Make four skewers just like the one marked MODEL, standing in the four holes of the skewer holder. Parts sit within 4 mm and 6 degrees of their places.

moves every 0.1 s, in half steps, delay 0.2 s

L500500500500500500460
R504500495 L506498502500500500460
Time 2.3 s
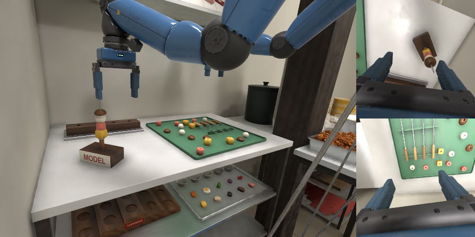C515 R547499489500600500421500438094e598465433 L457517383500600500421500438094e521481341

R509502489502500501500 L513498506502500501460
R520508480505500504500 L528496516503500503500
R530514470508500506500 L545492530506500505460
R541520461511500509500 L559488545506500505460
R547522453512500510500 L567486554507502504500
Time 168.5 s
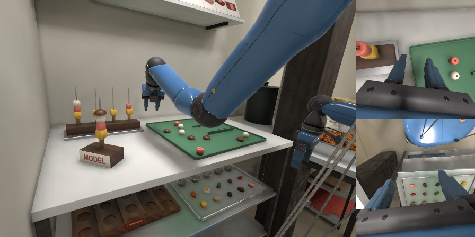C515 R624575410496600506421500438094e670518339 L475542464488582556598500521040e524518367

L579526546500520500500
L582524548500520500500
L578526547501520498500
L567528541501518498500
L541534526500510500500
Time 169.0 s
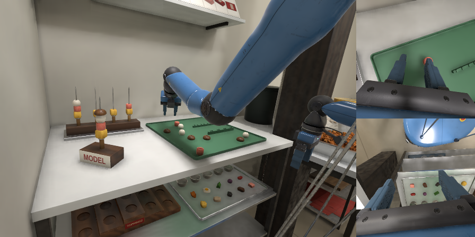C515 R624575410495600506421500438094e670518339 L497550477499582557600500501040e530517372

L518540510500504500500
L504540501
L501534498
L500524497
L500516497
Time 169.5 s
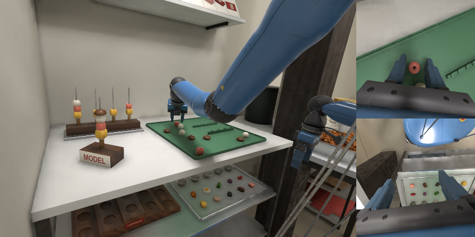C515 R624575410496600506421500438094e670518339 L503560481502582557600500497040e532516373

L500506500
hold
hold
hold
L500500500500500500481
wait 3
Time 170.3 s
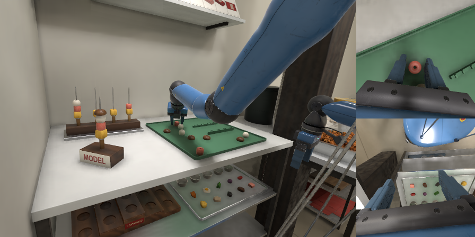C515 R624575410495600506421500438094e670518339 L503562481502582557600500497040e532517373

hold
hold
hold
L500498500500500500494
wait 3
L500494500
L500488500
L498476499
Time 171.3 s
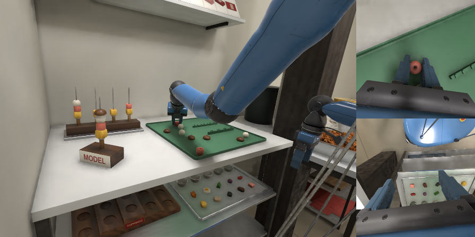C515 R624575410495600506421500438094e670518339 L503562481502582557600500497026e532517373

L498464496
L489454488500496500500
L476446479500492500500
L459440468500488500500
L447440461500484500500
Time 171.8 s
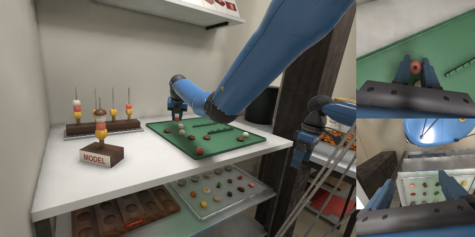C515 R624575410495600506421500438094e670518339 L501553479501582557600500499026e532517372

L441444455500482500500
L439448454500480500500
L439450454500480500500
L439450454498480499500
L435450456498482499500
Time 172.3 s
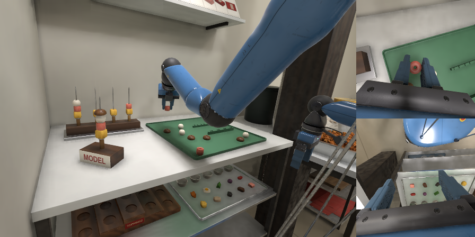C515 R624575410495600506421500438094e670518339 L486537467491581557599500515026e527518368

L433452459499482502500
L428456461499484502500
L423456464500484500500
L422456466500486500500
L423458467500486500500
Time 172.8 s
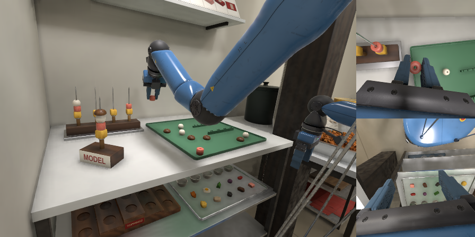C515 R624575410495600506421500438094e670518339 L467524456482582555595500531026e518515367

L425458468500486500500
L426460469500486500500
L425462474500488500500
L425464481499488502500
L430474499499490502500
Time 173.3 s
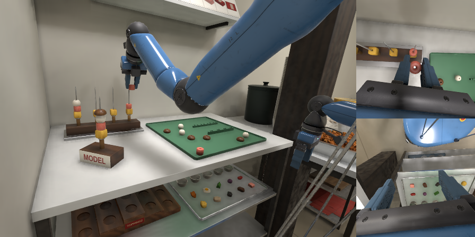C515 R624575410495600506421500438094e670518339 L446513447475582552590499544026e506507368

L439484517502494501500
L455498525
L472508527
L487512518
L496510507
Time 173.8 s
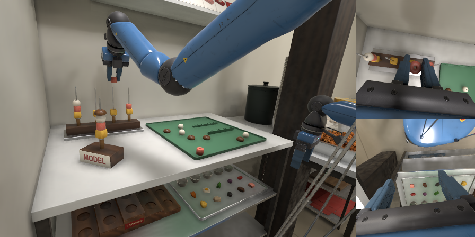C515 R624575410495600506421500438094e670518339 L430509449472582550587500549026e499496371

hold
hold
hold
L501504498
L503506497
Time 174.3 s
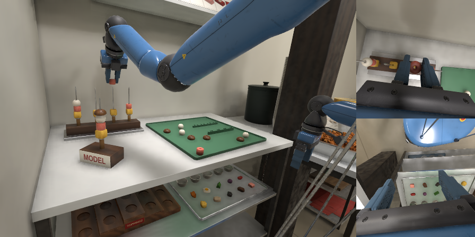C515 R624575410495600506421500438094e670518339 L429511450472582551587500549026e499496371

L501510498
L498514499
L500518500
L500518500
L500520500
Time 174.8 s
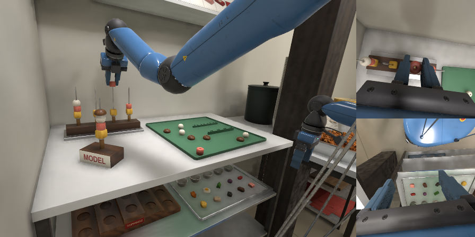C515 R624575410495600506421500438094e670518339 L429514450472582550587500549026e499498371

L500526500
L500540500
L500550500
L500554500
L500552500
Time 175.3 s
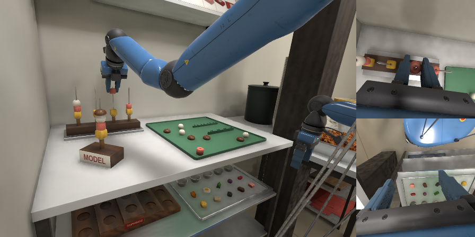C515 R624575410495600506421500438094e670518339 L429523450472582550587500549026e501501369

L500546500
L500536500
L500528500
L500524500
L501516498
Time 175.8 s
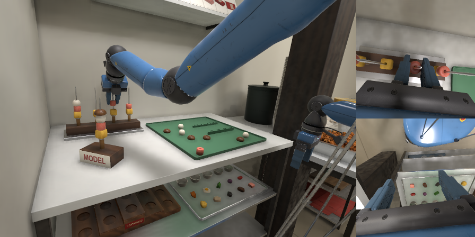C515 R624575410495600506421500438094e670518339 L429535450472582551587500549026e503504368

L501510498
hold
L500500500
hold
hold
L500500500500500500514
L500500500500500500511
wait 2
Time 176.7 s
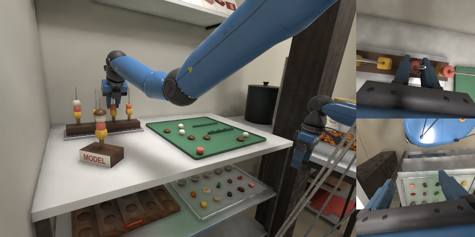C515 R624575410495600506421500438094e670518339 L429538450472582551587500549026e503505367

hold
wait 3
L504496495
L508494491
L513490482
L517486470
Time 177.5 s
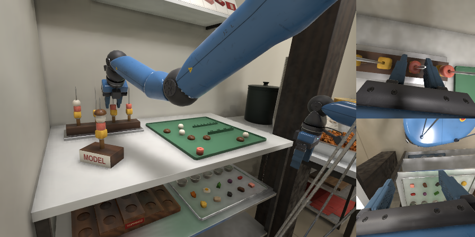C515 R624575410496600506421500438094e670518339 L429538450472582551587500549037e504506366

L522480461
L531478453
L552488450498504499500
L572502451498508499500
L584512453500512500500
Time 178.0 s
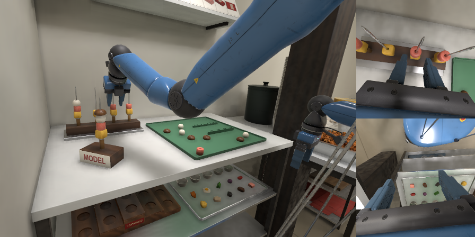C515 R624575410496600506421500438094e670518339 L436533440472581551587500549037e510515359

L590518455500512500500
L590522458498512499500
L589522462498512499500
L588524464500512500500
L586524463500514500500
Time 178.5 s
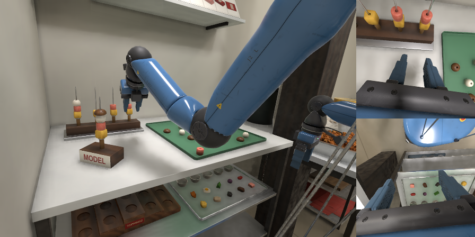C515 R624575410496600506421500438094e670518339 L460537427477582553592500539037e526528347

L587526461498514499500
L590526461500512497500
L590524461501512498500
L590520461500514500500
L589520460498512499500
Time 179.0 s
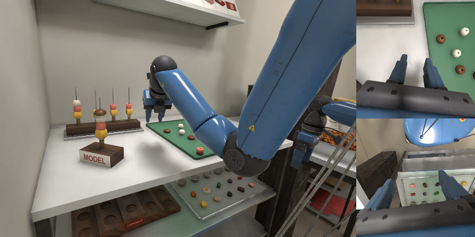C515 R624575410496600506421500438094e670518339 L484543417484582555596500529037e543536332

L590520461498512499500
L589520462500512500500
L589520462500512500500
L585520461501512498500
L576524462501512498500
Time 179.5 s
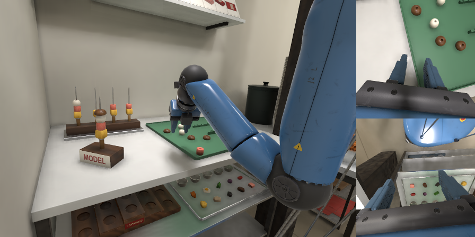C515 R624575410496600506421500438094e670518339 L509549406490582557598501517037e559537314

L550534474
L525540489498504499500
L507540498
R499500502 L502534501
L500526500
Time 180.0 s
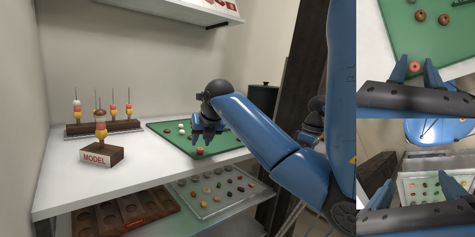C515 R624575409495600506421500438094e670518339 L523557400494582557599500510037e566535301

L501514498
L501506498
hold
hold
L499500502500500500485
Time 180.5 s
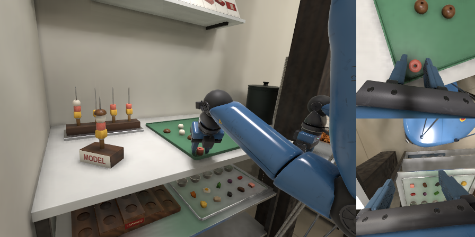C515 R624575410495600506421500438094e670518339 L523562400494582557599500510037e566534300

hold
hold
hold
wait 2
L500494500500500500494
L499486502
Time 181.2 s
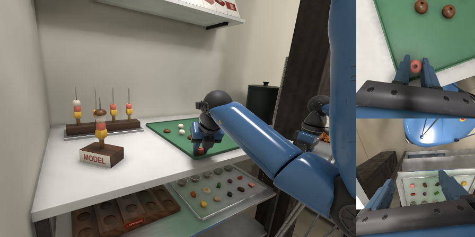C515 R624575410495600506421500438094e670518339 L523562400494582557599500510025e566535300

L496474505
L492464506
L474456512500498500500
L455452520500494500500
L437454523500492500500
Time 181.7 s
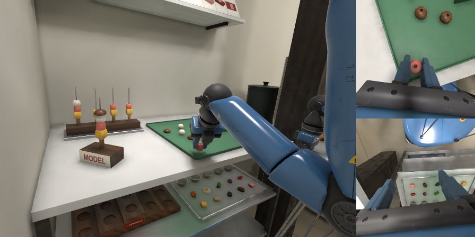C515 R624575410495600506421500438094e670518339 L522556401494582557599500510025e564536305

L421458525500490500500
L416464529500490500500
L417464530499490502500
L417462527499488502500
L416460526500488500500
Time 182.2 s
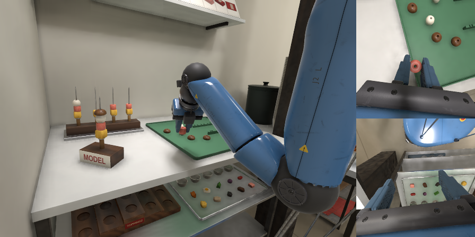C515 R624575410495600506421500438094e670518339 L502544408490582557598499518025e551537324

L416458526500490500500
L417458527500490500500
L417460527500488500500
L417462527500488503500
L414462527500490503500
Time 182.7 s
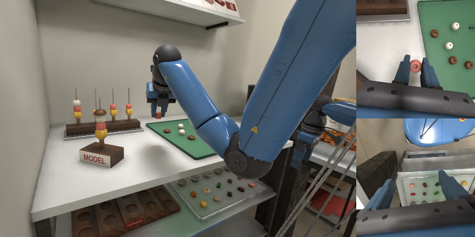C515 R624575410495600506421500438094e670518339 L479533415485582555596499528025e533532340

L414460527500490500500
L414460524500490500500
L416460526502490501500
L416460526502488501500
L417460527500488500500
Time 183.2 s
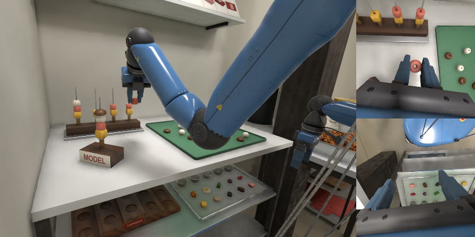C515 R624575410495600506421500438094e670518339 L455523422479582553593500537025e515522352

L417462527499490502500
L414464527500490503500
L416466531502490501500
L418468535502490501500
L428478536502492501500
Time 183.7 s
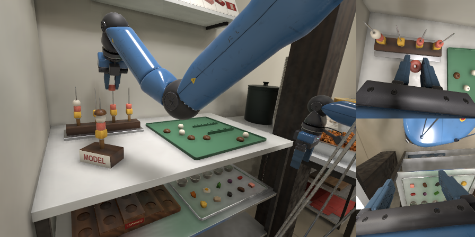C515 R624575410495600506421500438094e670518339 L431513430474582551589500547025e499506361

L442490538
L460502535
L474508528499498502500
L486512517
L496512507
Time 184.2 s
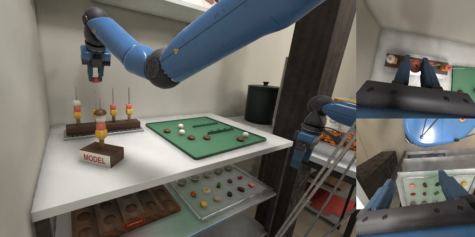C515 R624575410495600506421500438094e670518339 L415509439472582550586500550025e491491367

hold
hold
hold
hold
hold
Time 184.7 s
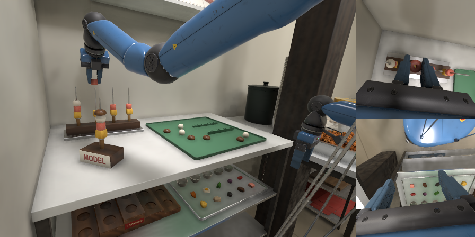C515 R624575410495600506421500438094e670518339 L414511441471582549586500551025e491491367

L502502501
L502504501
L503508500
L501512498
L500512500
L500514500
L502520501
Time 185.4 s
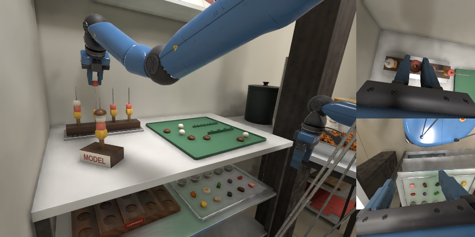C515 R624575410495600506421500438094e670518339 L414513441471582549586500551025e492492367

L502528501
L500538500
L500546497
L500552497
L498552499502500501500
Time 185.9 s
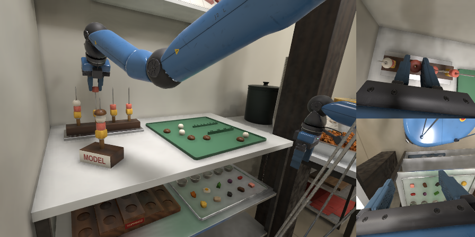C515 R624575410495600506421500438094e670518339 L414521441471582549586500551025e493495366

L498546499
L500538497
L498530499
L500524500
L501516498
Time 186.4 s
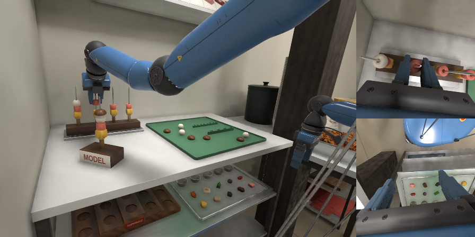C515 R624575410495600506421500438094e670518339 L414534441471582550586500551025e495498364

L500512500
L500506500
hold
hold
L500500500500500500517
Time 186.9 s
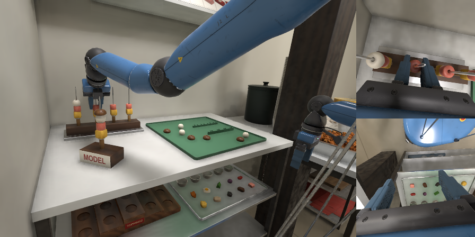C515 R624575410495600506421500438094e670518339 L414538441470582550586500551025e495499364

hold
hold
hold
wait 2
L504496495
L508492491
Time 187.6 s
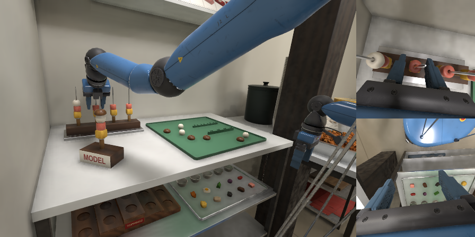C515 R624575410495600506421500438094e670518339 L414538441471582550586500551042e495499364

L511490483
L515484476
L518480466
L526478459
L548486467498506499500
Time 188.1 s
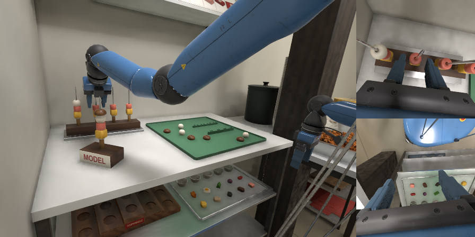C515 R624575410496600506421500438094e670518339 L417534435470582550586500551042e498505361

L571496484498510499500
L587508502500514500500
L594518516500516500500
L594522522501516498500
L593522523501514498500
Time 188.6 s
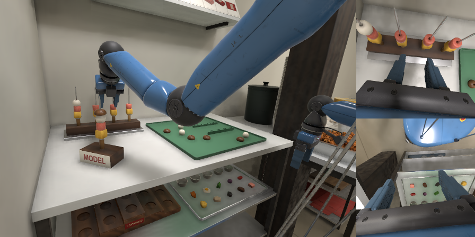C515 R624575410496600506421500438094e670518339 L437534432475582552590501543042e509517356

L594522522498516499500
L593522520498516499500
L592524518500516500500
L592526518500516500500
L591522516501516498500
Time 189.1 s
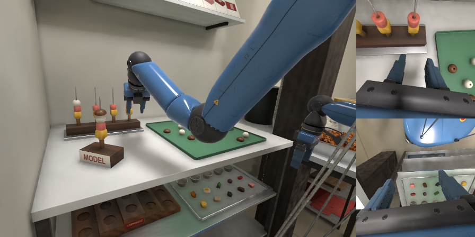C515 R624575410496600506421500438094e670518339 L462540438483582555596500529042e523525353

L591518513501514498500
L591520513500514500500
L591522516500516500500
L592524518498516499500
L594524516498516499500
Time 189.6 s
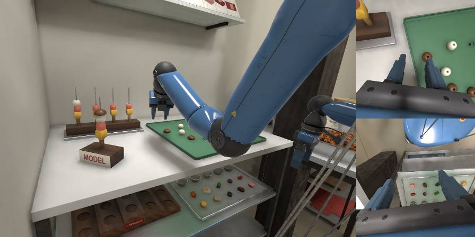C515 R624575410496600506421500438094e670518339 L487546442491582557599501515042e535530349

L586526515501514498500
L572526514501512498500
L545532509500508500500
L520540504
L504540501
